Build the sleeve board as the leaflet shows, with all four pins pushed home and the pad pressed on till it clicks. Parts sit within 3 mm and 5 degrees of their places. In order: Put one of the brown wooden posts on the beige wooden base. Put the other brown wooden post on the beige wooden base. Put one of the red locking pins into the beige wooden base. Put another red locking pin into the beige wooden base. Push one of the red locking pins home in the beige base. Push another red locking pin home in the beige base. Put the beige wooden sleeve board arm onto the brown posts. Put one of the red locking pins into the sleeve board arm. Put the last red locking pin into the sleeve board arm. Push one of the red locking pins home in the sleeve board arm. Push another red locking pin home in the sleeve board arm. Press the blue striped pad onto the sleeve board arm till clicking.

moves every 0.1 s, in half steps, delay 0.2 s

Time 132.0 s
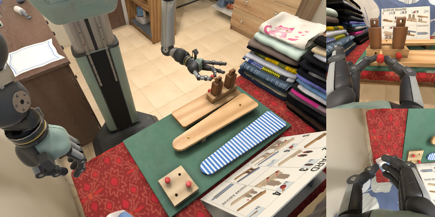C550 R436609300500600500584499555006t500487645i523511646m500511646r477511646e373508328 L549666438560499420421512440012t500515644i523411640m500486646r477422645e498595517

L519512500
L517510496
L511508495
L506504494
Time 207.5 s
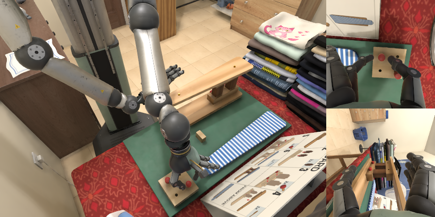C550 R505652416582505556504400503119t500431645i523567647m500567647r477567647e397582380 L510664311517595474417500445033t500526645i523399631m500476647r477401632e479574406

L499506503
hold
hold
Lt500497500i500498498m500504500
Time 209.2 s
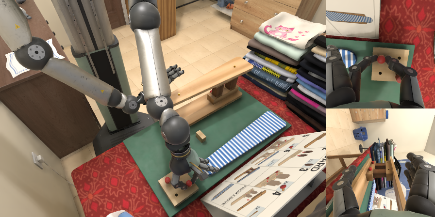C550 R505652416582505556504400503119t500431645i523567647m500567647r477567647e397582380 L510667311517595474417500445012t500517644i523404635m500487646r477405636e480573404

Li500507504r500502501
Li500505503r500501500
Li500506503
L498494504i500507504r500497498
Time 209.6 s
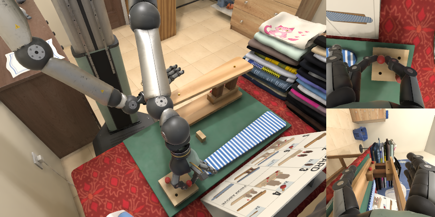C550 R505652416582505556504400503119t500431645i523567647m500567647r477567647e397582380 L510667311517595474417500445012t500517644i523412640m500487646r477413641e480573404

L498490504
L499486503i500505503
L498480501
L499476503
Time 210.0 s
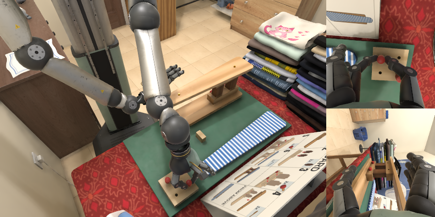C550 R505652416582505556504400503119t500431645i523567647m500567647r477567647e397582380 L510666311517595474417500445012t500517644i523418644m500487646r477415642e479574405

L499474503
L500472500
L498470501
L497472502
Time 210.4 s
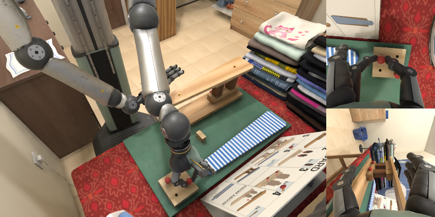C550 R505652416582505556504400503119t500431645i523567647m500567647r477567647e397582380 L510661311517595474417500445012t500517644i523421645m500487646r477414642e478575407

L498476504
L499484503
L499492503
hold
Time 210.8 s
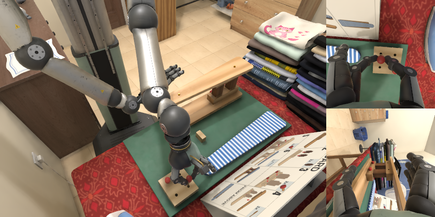C550 R505652416582505556504400503119t500431645i523567647m500567647r477567647e397582380 L510656311517595474417500445012t500517644i523421645m500487646r477414642e478577409

hold
L502490506496500498500
L506480513489502495500e500524533
L510470522486502493500
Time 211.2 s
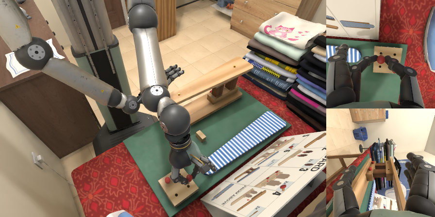C550 R505652416582505556504400503119t500431645i523567647m500567647r477567647e397582380 L510655311517595473417500445012t500517644i523421645m500487646r477414642e477577410

L513462527480500492500e500538565
L515458533477498491500
L519456540477498491500
L519456543476498489500
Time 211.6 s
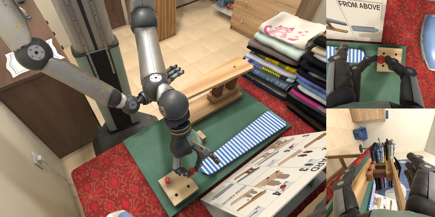C550 R505652416582505556504400503119t500431645i523567647m500567647r477567647e397582380 L513647316523589461416497445012t500517644i523421645m500487646r477414642e477585424

L521458546476498489500
L520462549476498489500
L523462552476496489500
L524466554478496488500
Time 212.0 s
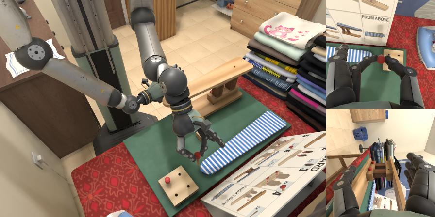C550 R505652416582505556504400503119t500431645i523567647m500567647r477567647e397582380 L518638325530579446417494445012t500517644i523421645m500487646r477414642e473591441

L525468556480496487500
L525470560480496487500e490504579
L528470568480496487500
L532468574480494487500
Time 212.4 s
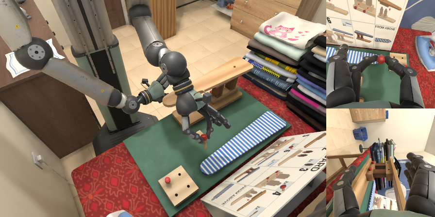C550 R505652416582505556504400503119t500431645i523567647m500567647r477567647e397582380 L523631337538567436418492443012t500517644i523421645m500487646r477414642e469592458

L533468579481494486500
L536470584483492485500
L537472586483492485500
L537474588484492487500e503476587
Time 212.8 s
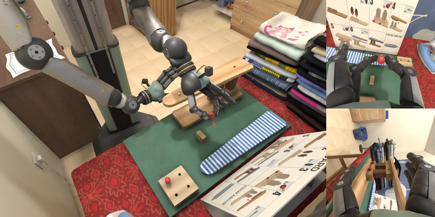C550 R505652416582505556504400503119t500431645i523567647m500567647r477567647e397582380 L531624354547553430420493441012t500517644i523421645m500487646r477414642e466590477

L534476591486494486500
L531480590486494486500
L526484586487494487500
L520488580487494487500
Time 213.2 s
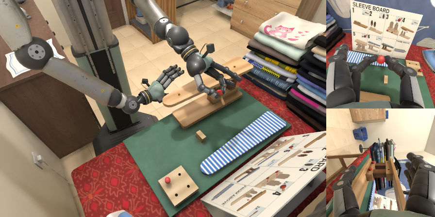C550 R505652416582505556504400503119t500431645i523567647m500567647r477567647e397582380 L539619373555540427422494438012t500517644i523421645m500487646r477414642e466584495

L515492574488496489500
L509496571489498491500
L506500570489498491500
L503502573487498492500
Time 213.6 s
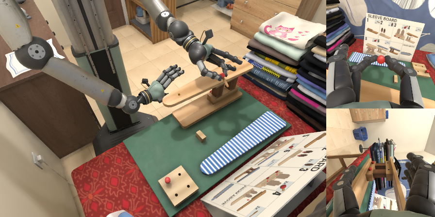C550 R505652416582505556504400503119t500431645i523567647m500567647r477567647e397582380 L543617389560529426423495436012t500517644i523421645m500487646r477413642e464577508

L501502574487498492500
L498502573489498491500
L497504572489498491500
L496506570490500492500e493470529
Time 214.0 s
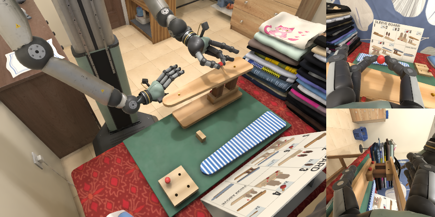C550 R505652416582505556504400503119t500431645i523567647m500567647r477567647e397582380 L544617405563519424424494436012t500517644i523421645m500487646r477413642e461569517

L493506562488500493500
L493506555488500493500
L492506549488500493500
L488506539487502492500
